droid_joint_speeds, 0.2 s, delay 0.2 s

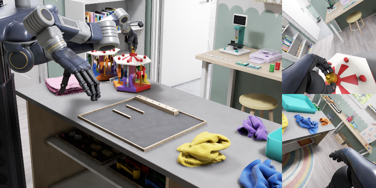R joints 3 106 62 109 -76 -112 -86, 297 -468 387, 2 0 -100, 94 -34 2, 96, tips 15 -12 123, 21 106 124, 4 106 125, -13 107 122, -28 104 102. L joints 78 68 -53 72 28 -88 41, 403 669 228, -1 0 -100, -36 -93 0, 22, tips 15 -29 124, 24 -67 125, 6 -64 124, -10 -40 60, -21 -40 55. Torso joints 577. Base. Camera 502 -1612 816, -2 94 -35, 100 3 2

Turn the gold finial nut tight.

[0.00, 0.00, 0.01, 0.00, 0.00, 0.00, 0.00, 0.00, 0.000, 0.000, 0.000, 0.000, 0.000, 0.000, 0.000, 0.000, 0.000, 0.000, 0.000, 0.000, 0.000, 0.000, 0.000, 0.07, 0.10, 0.27, -0.54, 1.20, 0.16, -2.28, 0.93, -0.002, 0.014, 0.005, 0.004, -0.010, 0.005, 0.000, -0.004, 0.005, 0.000, 0.000, 0.000, 0.000, 0.000, 0.000, 0.000, 0.000, 0.000, 0.00]
